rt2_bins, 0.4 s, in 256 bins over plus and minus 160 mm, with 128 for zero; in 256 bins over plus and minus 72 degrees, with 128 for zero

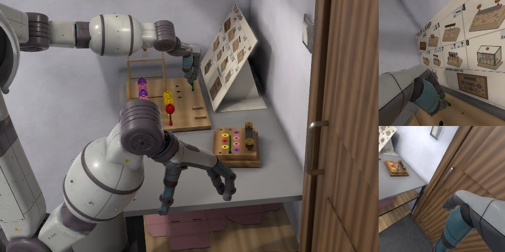R 418 -406 257, 0 0 -100, 100 0 0, 119, tips 21 -13 152, 30 130 154, 6 130 155. L 847 522 73, 9 6 -99, -83 -55 -11, 0, tips 21 -44 153, 25 -69 155, 9 -54 91. Base. Camera -42 -1424 1068, 36 80 -49, 90 -42 -3

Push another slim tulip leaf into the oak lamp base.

0 128 128 128 128 128 128 0 128 128 128 128 128 128 128 128 128 128 128 137 128 128 128 255 129 124 127 129 131 127 128 128 124 128 128 128
